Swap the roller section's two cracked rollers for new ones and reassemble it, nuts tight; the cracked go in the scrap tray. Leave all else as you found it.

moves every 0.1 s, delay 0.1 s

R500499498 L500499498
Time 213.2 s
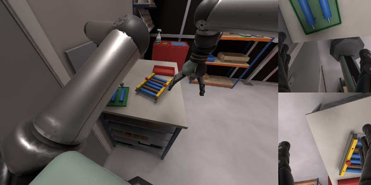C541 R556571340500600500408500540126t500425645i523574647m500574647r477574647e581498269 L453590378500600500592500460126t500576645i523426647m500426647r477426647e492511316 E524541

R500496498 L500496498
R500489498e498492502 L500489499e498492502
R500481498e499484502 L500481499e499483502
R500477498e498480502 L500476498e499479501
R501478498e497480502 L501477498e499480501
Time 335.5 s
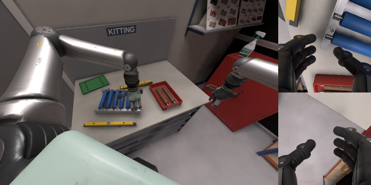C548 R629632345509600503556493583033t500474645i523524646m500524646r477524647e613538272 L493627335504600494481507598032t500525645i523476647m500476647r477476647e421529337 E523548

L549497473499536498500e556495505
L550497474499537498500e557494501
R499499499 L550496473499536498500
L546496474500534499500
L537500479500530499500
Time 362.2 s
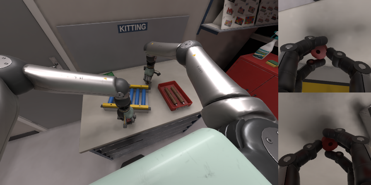C550 R519640407500600500444500417024t500488642i523506643m500529648r477507643e550544342 L478640314500600500400500498024t500512641i523495642m500470648r477496642e417534293 E478549

R489486492500475499500t500498501i500507502m500485496r500507502 L498480507500488500500t500499500i500494502m500519495r500493502
R486486491500464500500t500498500i500506501r500506501 L498481510500477500500t500501500i500494502m500516496r500494502
R483487489500459500500i500504501m500490497r500505501 L497480512500466500500t500501500i500494502m500513497r500494502
R482489488500459500500t500501500i500503501m500492498e491492499 L496480515500460500500i500495502m500511497r500495502e502493499
R480490487500458500500t500504499i500501501m500489498r500501501e490497499 L496481518500457500500t500499499i500496501m500509497e505488499
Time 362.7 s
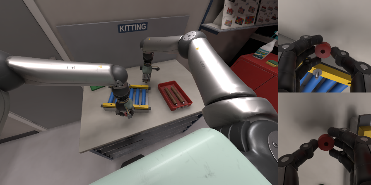C550 R512632403500600500499500400026t500480645i523514645m500523647r477515645e549536341 L477629320500600500409500458026t500520645i523487645m500477648r477487645e415529291 E478549

R478490488500457500500t500509498i500498500m500488497r500498500 L496481521500456500500t500498499m500508498e508485498
R478489488500458500500t500510497i500497499r500497499e486495498 L496482521500457500500t500496499i500499500m500510497e508487499
R477488488500458500500e486494498 L495481522501456500500t500492498i500501500m500510497r500501500e507494500
R478490487500458500500t500507498i500499500m500490498e485494498 L495485519500458500500t500489496i500503499m500511496r500503499e507495500
R478490488500458500500t500505498i500501500m500491497r500501500e485496498 L495490516500463500500e508496501
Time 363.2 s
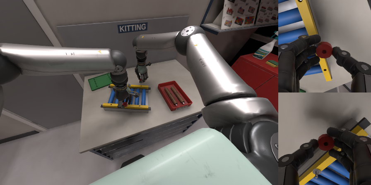C550 R500627398500600500572500430025t500480645i523513645m500523647r477513645e545532340 L475619332500600500470500405026t500521645i523485646m500478647r477485646e419523290 E478549

R478490487500458500500t500504499i500502501m500491498r500502501 L497499511501476500500i500503499m500512496e506501502
R479490487500458500500t500503499m500492498e485495497 L498508505501489500500t500492498i500501500e504508504
R479489487500459500500i500502501r500502501e485495497 L499509501t500492498
R479489487500458500500t500503499m500493498e484493496 L499506499
R479489487500457500500e483495496 L500504499500500500500
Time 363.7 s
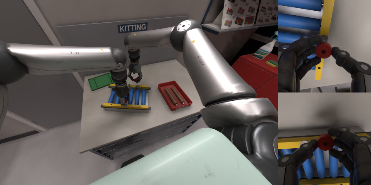C550 R489623392500600500600500503026t500480645i523515646m500523647r477515646e539528339 L474621337500600500500500400025t500520645i523487645m500477647r477487645e421524291 E478549

R479489487500459500500i500501500 L500504498t500493498m500511497
R479489488500459500500 Lt500494498i500499500r500499500
R481491489500461500500 Lm500510497
R486498492500473500500t500504499m500492498 Lt500495498
R491504495500484500500m500491498 L500499499m500511497
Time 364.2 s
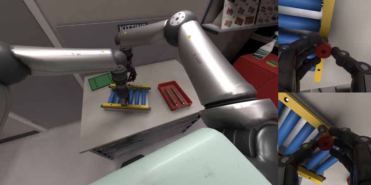C550 R478618386500600500571500571026t500479645i523516646m500523647r477516646e532521336 L474622337500600500500500400025t500520645i523486645m500477647r477487645e421525291 E478549

R496506498500493500500i500499500 Lt500494498m500512497
R500505499m500493498 Lt500492498i500501500m500513497r500501500
R500504498
R500504497 Lt500491497m500513496
Ri500501500 Lt500492498m500511497
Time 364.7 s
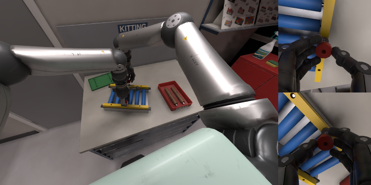C550 R476621385500600500563500577026t500479646i523515646m500522647r477516646e529522335 L474622337500600500500500400025t500520645i523487645m500478648r477487645e421525291 E478549

Rt500504499m500494498 Lt500493498m500510497r500499500
Lt500495498i500499500
R500499499r500501500 Lt500496499i500498501m500509497r500498501
R500500499500498500500 L499500499t500497499
R500504500500491500500m500492498 L499503499t500496499m500510497
R501508501500485500500t500505499i500499500r500499500 L499506499
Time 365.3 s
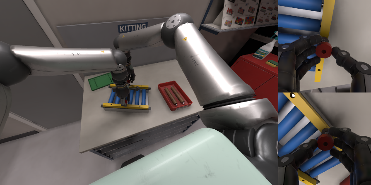C550 R476622386500600500563500578026t500479646i523516646m500522647r477516646e529523336 L474622337500600500500500400026t500521645i523486646m500478647r477486646e421525291 E478549

R501509500500489500500m500491498 L499507499t500495499
R500506499t500506498 L499506499
R500504498501499500500t500505498m500493498 L500505499
R500503498t500504498i500501500m500494498r500501500 L500503499m500508498
Rt500503499
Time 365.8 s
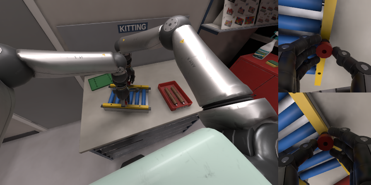C550 R477626386500600500551500586025t500479646i523515646m500522647r477515646e528524336 L474626337500600500500500400026t500522646i523485646m500478647r477485646e421527292 E478549

L500500498i500499500m500507498r500499500
Rt500505499i500499500m500491498r500499500 Lt500496499
Rt500508497i500498499
Rm500490497r500498499
Rt500508498m500491498 L499502499t500495498m500508498
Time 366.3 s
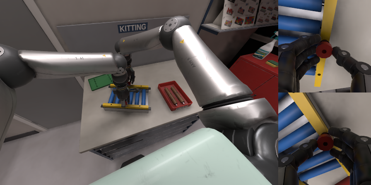C550 R477626386500600500550499586025t500479645i523515646m500522647r477516646e528525336 L474627337500600500500500400026t500522646i523485646m500478647r477485646e421528292 E478549

Rt500506498m500492498r500499500 L499505499
Rt500507498m500490497 L499505499
L499504499500501500500t500494498m500509497r500501499
Rt500506498m500491497 L499502499500508500500t500493498i500501499m500510497
Rt500505499 L499502498500518500500t500491497i500502499r500502499
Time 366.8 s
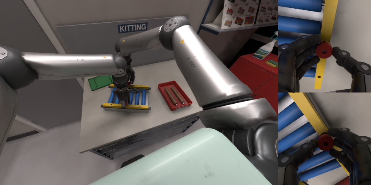C550 R477626386500600500550500586025t500480645i523514645m500523648r477514646e528525336 L474629337500600500500500400026t500522645i523484646m500479647r477485646e421529293 E478549

Ri500501501m500492498r500501500 L499502498500534500500t500490497i500503499m500511497r500502500e506491499
Rt500504499 L499501499500549500500t500488497m500512497r500503500
L500501499500554500500t500488496i500503499
Rt500504499 L500502499500555500500e511487498
Rm500493498r500501500 L500502499500557500500t500491497i500501500m500511497r500500499
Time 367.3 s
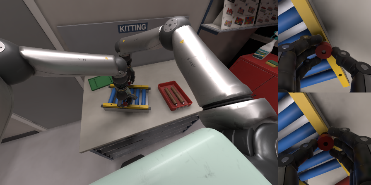C550 R477626386500600500550499586026t500480645i523515646m500523647r477515646e528525336 L474629337500600500436500423025t500520645i523487645m500478647r477488645e424524292 E478549

Rt500503499 L500501499500556500500t500493498i500499501m500510498r500499500e513485497
Ri500501500 L500502499500556500500t500494498i500498501m500509498r500498500
L500502498500557500500i500498501r500498501e508495499
L501501498500557500500t500495499e502502501
Rt500505499i500499500m500492498 L501501498500556500500m500510497e502502501
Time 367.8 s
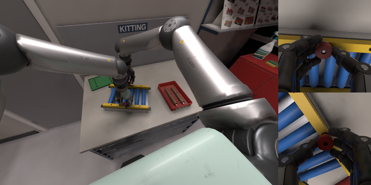C550 R477627386500600501550499586026t500479645i523516646m500523647r477516646e528525336 L473629338500600500401499517025t500521645i523487645m500478647r477487645e429516290 E478549

Rm500491498r500499500 L500501497500555500500t500493498e502501501
Rt500506498 L500501497500557500500t500493498e501502501
Rm500492498 L500501497499557500500e501503501
Rt500505499m500493498 L500501497499557500500e502502501
Rt500504499i500501500m500494498r500501500 L500502497500556500500e500502501
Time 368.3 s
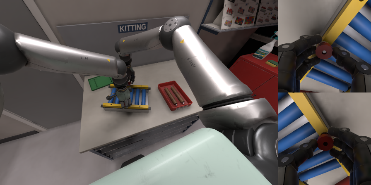C550 R477626386500600500550500586025t500479645i523515646m500522647r477515646e528525336 L474629338500600500466500594025t500521645i523486646m500479647r477486646e430515290 E478549

Rt500503499 L500502497500556500500e498505502
L499501497500556500500e499505502
Ri500501500m500494499 L499502497500556500500e501502501
L499501497500556500500e501502501
Rt500505499i500499500m500492498 L499501497500556500500e500504502
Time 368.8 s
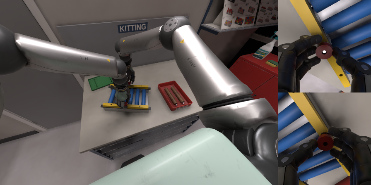C550 R477626386500600500550500586026t500479646i523516646m500522647r477516646e528525336 L474629338500600501557499582025t500521645i523486646m500479647r477486646e429515290 E478549

Rt500505498r500499500 L499501497500556500500e501502501
L498501497500556500500e502502501
Rm500493498 L498501497500557500500e501504502
Rt500504499 L498501498500556500500e503501501
Rt500505499 L498501498500556500500e504501501
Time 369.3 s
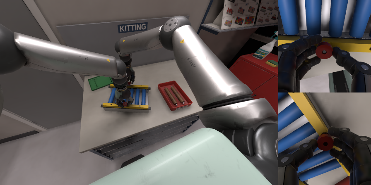C550 R477626386500600500550500586025t500479645i523515646m500522648r477515646e528525336 L474629337501600500598499481025t500521645i523486646m500479647r477486646e429515290 E478549

Rm500492498 L499501498500552501500
L499501498500533500500
Rm500493498 L499501498500511500500
Rt500504499i500501500r500501500
Rm500494498
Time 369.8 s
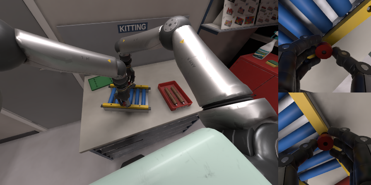C550 R477626386500600500550500586026t500479645i523515646m500522648r477515646e528525336 L474629337500600500562500422025t500521645i523486646m500478647r477486646e432513289 E478549

Rt500503499 Lt500495499m500507499
R499502499i500501500 L498501499500499500500t500498500m500503500
R499505499t500504499 L499501498500497500500t500501500m500499500
R500506498t500505499i500499500m500492498 L499501498500495500500i500499500r500499500
R500505498500501500500t500506498r500499500 L499501499500493500500t500501500i500498500r500498500
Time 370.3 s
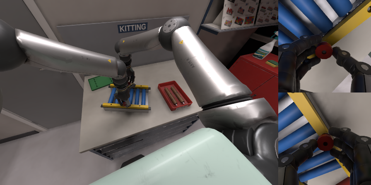C550 R476627386500600500550500586026t500479646i523516646m500522647r477516646e528526336 L474629337500600500564500423027t500522645i523486646m500478647r477486646e432513289 E478549

R499502498500508500500 L499499499500485500500t500501500m500499500
R499502498500518500500m500493498 L499499499500475500500t500503500i500496500m500497500r500496500
R499502499500534500500 L499499499500461500500t500507499i500491500m500493499r500491500
R499501499500548500500 L500499499500449500500t500510499i500488500m500493499r500489500
R500501498500555500500 L500499499500442500500t500507500i500490501m500496500r500490501
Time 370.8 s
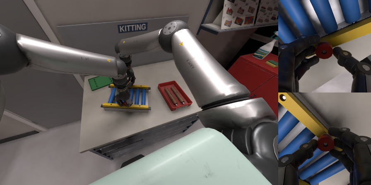C550 R476628387500600501572499569025t500480645i523515646m500523647r477515646e528528337 L474629337500600500589500454033t500525645i523482646m500474647r477482646e429517290 E478549

R500502498500556500500 L500499499500441500500t500502500m500499500
R500501498500557500500 L500499499500441500500m500502500
R500501497500557500500m500491498 L500499498500442500500
R500501497499556500500e497511501 L499499498500443501500
R500501497499555500500t500506499m500490498 L499499499500442501500
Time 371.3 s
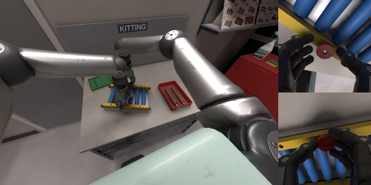C550 R476629387500600501596500471025t500480645i523515646m500523647r477515646e530535339 L474629337501600500580499559042t500530645i523473647m500471646r477473647e422526292 E478549

R500501497500555500500e496505500 L500499499500442500500
R500502497500556500500m500491498e497501499 L500499498500442500500e499508502
R500501497500557500500t500506498m500492498e496502499 L499499498500441500500e501503501
R499501497500556500500t500505498m500493498e496505500 L500499498500441500500e502500500
R499501497500556500500t500504499r500501500e496504500 L500499499500441500500e502499500
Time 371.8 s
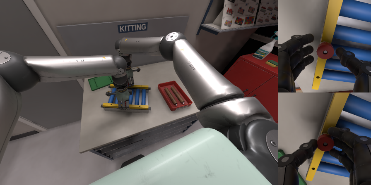C550 R477629387500600500523500403025t500479645i523515646m500522647r477515646e531536339 L474629337500600500483500599041t500530645i523473647m500472646r477472647e420532293 E478549

R499501497500557500500i500501500m500494499e496502499 L499499499500441500500e502501501
R499501497499556500500t500506498i500500499m500492498e496503499 L499499499500442500500e502501501
R499500497499556500500t500507498r500499500e496503500 L499499499500442500500e502500500
R499501497500555500500i500499500e496502500 L499499499500442500500e502499500
R499501497500555500500t500509498i500499500m500492498r500498500e497503500 L499499499500441500500e501500500
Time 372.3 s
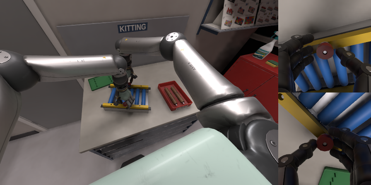C550 R477629387500600500427500432025t500478645i523515646m500521647r477516646e531537339 L474629337500600500404500528041t500530645i523473647m500472646r477472647e420531293 E478549

R498501496500555500500t500510497i500498500m500491498r500498499e497504500 L499499499500442500500e501503501
R498501497500556500500e496503500 L499499499500442500500e501501500
R498501497500556500500t500509497i500499500m500493498e496503499 L499499499500442500500e501502501
R498500497500557501500t500508498i500501500r500501500e496504500 L499499498500441500500e500501500
R498501497500556501500t500507498e496504500 L499499498500441500500
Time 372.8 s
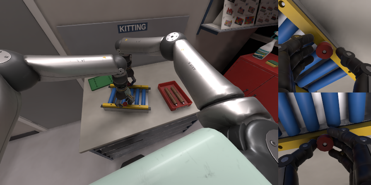C550 R477629386500600500404500529025t500479645i523513646m500521647r477513645e531537339 L474629337500600499432499427041t500530645i523473647m500472646r477472647e420532293 E478549

R498501498500556500500e495502499 L499498499500446500500
R498501498500556500500m500492498 L499499499500466500500
R498501498500552500500e495509500 L499500498500488500500
R498501498500532500500t500508498i500499500
R498501498500512500500m500491498 L500499499
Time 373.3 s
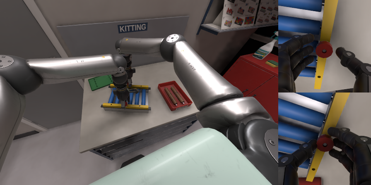C550 R477629386500600500467500594025t500479645i523514646m500521647r477514645e531538340 L474629338500600499500499400041t500530645i523473647m500472646r477472647e419535294 E478549

hold
hold
R498501498500498501500t500506498m500493498 L500500499501502500500t500498500i500502500m500501500r500502500e502497500
R499500498500497501500t500502499m500498499 L500500499501504500500t500495500i500505500m500505500r500505500e505493500
R499500498500495500500t500499500i500501500m500501500 L500499499500505500500t500492500m500508500r500508500e503492499
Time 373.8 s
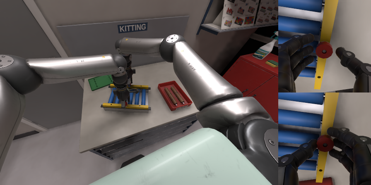C550 R477629386500600500485500599025t500479645i523513646m500522647r477514645e531538340 L474629338500600500500500400041t500530645i523473647m500472646r477473647e420534294 E478549

R498500499500492500500r500501500 L500498499500507500500t500495500i500505500m500510500r500505500e503492499
R498500499501485500500t500499500i500502500m500501500r500502500 L499499498500515500500t500495500i500505500m500505500r500505500
R499500498501476500500t500499500i500502500m500501500 L499499499500525500500t500495500i500505500m500499500r500504500
R501499498500462500500t500497500i500504500m500503500r500504500 L500499498500538500500t500494498i500503499m500503499r500503499e506490499
R500498499500450500500t500494500i500510501m500506500r500508501 L500499498500549500500t500482493i500508497m500511496r500508497
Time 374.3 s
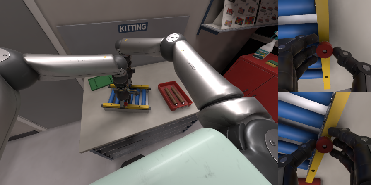C550 R476629386500600500462500592029t500477646i523515646m500523647r477516645e531537339 L474628337500600500475500403028t500523645i523480647m500478647r477480647e422530293 E478549

R500498499500444500500t500492499i500511501m500506500r500510501e492489496 L500499499500556500500t500472487i500513495m500519494r500513495
R500499498500443500500t500493499i500509501m500504500r500509501 L500499499500558500500t500475488i500511496m500518494r500511496
R501499498500441500500t500497499i500506500m500500499 L501498499500559499500m500520494r500508498
R501499498500442500500t500501500m500499500e492488495 L502499500500558499500t500480492i500502500m500520494r500502500
R501499499501443500500t500502500m500499500 L503499499500558500500t500484493i500498501m500516495r500499501
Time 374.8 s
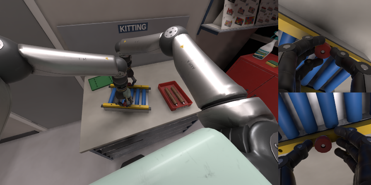C550 R477629386500600499401500514043t500469645i523526647m500529647r477526646e530531338 L474629337500600500404500472024t500518644i523492642m500476647r477492642e425522291 E478549

R501499498500444500500r500501500 L503498498500556500500t500487495i500496502m500515496r500497501
R501499498500445500500e494501499 L503499498500555500500t500489496i500495502m500513497r500496502e514486496
R500498499500445501500e497506501 L503499497500556500500t500491497m500512497r500495502
R501499499500445500500e496505500 L503499497500556500500t500491497i500497501m500515496
R501498498500445500500e495504500 L502499497500556500500t500492497m500513496
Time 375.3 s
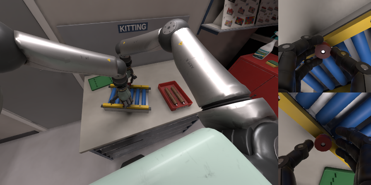C550 R477629386500600499441499420040t500470645i523528646m500528647r477528646e528527336 L474629338500600500429500571025t500519644i523489644m500477647r477490644e432513289 E478549

R500498498500444500500e496504500 L502499497500556500500i500498501m500512497e505498499
R500499498501445500500e496505500 L501499497500555500500e500503501
R499499498501445500500e496506500 L501499497500555499500t500489496e500502501
R499498498500445500500e496504500 L501499497500555500500t500488496i500500499e500502502
R500499498500445500500 L501499497500556500500e499504502
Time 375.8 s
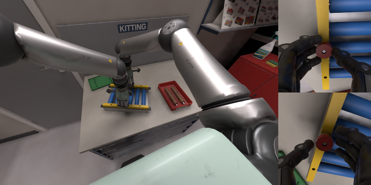C550 R476629386500600500541500409040t500470645i523528646m500528647r477528646e528527336 L474628338500600500528500596025t500521645i523486645m500478647r477488645e435510288 E478549

R500499498500444500500e495502499 L500500497500557500500e500503501
R500498498500444500500e497505501 L500499497500556500500t500489496e501502501
R501499498500445500500e497504501 L500499497500555500500e501501501
R500499498500445500500e497503500 L499500497500555500500e500502501
R499499498500444500500e497504500 L499499498500555500500i500501501m500513496r500501500e500503501
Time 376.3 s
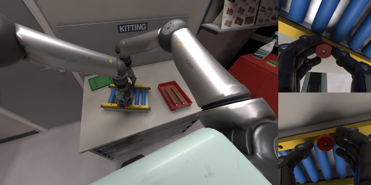C550 R476629386500600500600500491040t500470645i523528646m500528647r477528646e527527336 L474629338500600500597500523025t500520645i523487644m500478647r477488645e435510288 E478549

R499499498500444500500 L499499498500556500500e500503501
R500499498500445500500 L499499498500555500500e501501501
R500498498501449500500 L499499498500551500500
R500498498501468500500 L499499499500532500500
R500499498500489500500 L499499499500512500500t500491497i500499500m500512496r500499500
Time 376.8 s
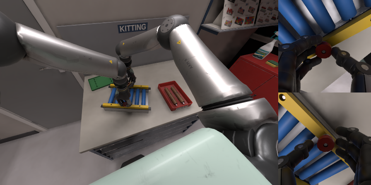C550 R476629386500600500558500581040t500470645i523528646m500528647r477528646e526523335 L474629337500600500570500428025t500520644i523487645m500478647r477488645e436509287 E478549

hold
Lt500492498m500511497
R500499499 Lm500512497
Lt500491497
R501499499500501500500t500503500i500497500m500496500r500497500 L499499499500499500500t500495498m500506498
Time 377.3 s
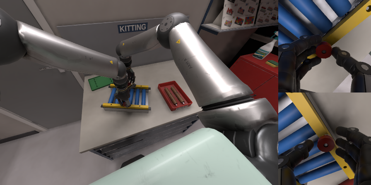C550 R476629386500600500550500587040t500470645i523528646m500528647r477528646e525523334 L474629337500600500562500421025t500521645i523487645m500478647r477488645e437509287 E478549

R501498500500502500500t500507500i500494500m500495500r500494500e501508503 L499499499500497500500t500499500m500500499e495506502
R501498500500504500500t500510500i500490500m500495500r500490500e502510504 L499499499500495500500t500501500m500499500e492508503
R501499499500506500500t500505500i500496500m500495500r500496500e501508503 L499500499500494500500i500499500m500499500r500499500e493508503
R500500498500511500500t500505500i500496500m500495500r500496500 L500499499500490500500t500501499i500498500m500499500r500498500e490511504
R500499498500519500500t500501500i500500501m500498500r500501500e501513504 L500499499500481500500m500499500e486516506
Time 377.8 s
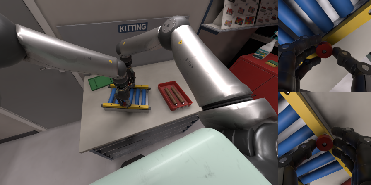C550 R477629387500600500557500582028t500477645i523521646m500522647r477520646e527524336 L474629337500600500568500427029t500523645i523486645m500477647r477487645e435511288 E478549

R499499498500531500500t500509497i500496499m500496498r500496499 L500499499500469500500t500505500i500494501m500495500r500494501
R500500499500544500500t500519492i500491497m500490496r500491497 L500500499500456500500t500509500i500489501m500494500r500488501
R500500498500553500500t500527488i500486495m500485495r500486496 L500500498500447500500t500510500i500489501m500496499r500488501
R501499499500557499500t500524489i500490496r500490496 L500499498501444500500t500505500i500491501r500491501
R502499500500559499500t500521491i500494498m500483495r500493498 L500499499501442500500t500501500r500495501
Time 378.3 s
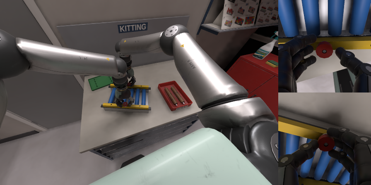C550 R476629386499600500598501520024t500482644i523511643m500523647r477511644e530531338 L474629337500600500600500495042t500531645i523476646m500472647r477476646e427519291 E478549

R503499499500558500500t500518493i500499500m500483495r500499500 L500499499500442500500
R503499498500558500500t500514494i500501501m500486496r500502501 L501500498499442500500t500498500
R503499498500557500500t500512496i500502502m500487497r500504502 L501500498500443500500r500499500e497512503
R503499497500555500500t500509497i500504502m500489497r500505502e496506500 L500499498500445501500m500501500
R502499496500555500500t500508498i500504502m500490498 L500499498500445500500
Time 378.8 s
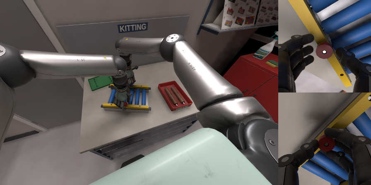C550 R477629387500600500562500421025t500481644i523509644m500524647r477510643e531538339 L474629337500600500550500587041t500530645i523473647m500471646r477472647e422527292 E478549

R502499496500555499500t500507498i500504501m500491498r500504501e497506500 L500500498500445500500
R501500496499556500500t500507498i500504501r500503501e495502499 L500499498500445500500e500506502
R500500496500556500500t500506498e495500499 L500499498500445500500e502502501
R500499496500556500500r500502501e495501499 L500499498500444500500e502502501
R500499497500555500500e494502499 L500499499500445500500e503500501
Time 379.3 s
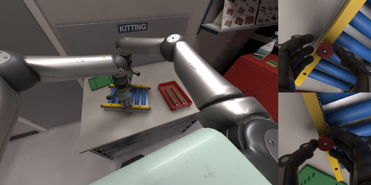C550 R477629387500600500462500408025t500480645i523514645m500523647r477514645e532538340 L474629337500600500450500586040t500530645i523473647m500472646r477472647e420532293 E478549

R499500497500555500500t500508497e494502499 L500499499500444500500e503500501
R499500497500554500500r500499500e495502499 L500499499500445500500e502502501
R499499497500555500500t500509497i500499500m500490498e495503499 L500499499500445500500e503501501
R498499498500556500500m500490497r500498499e495502499 L499500499500444500500e502503501
R498500498500556500500 L499499498500444500500e500501500
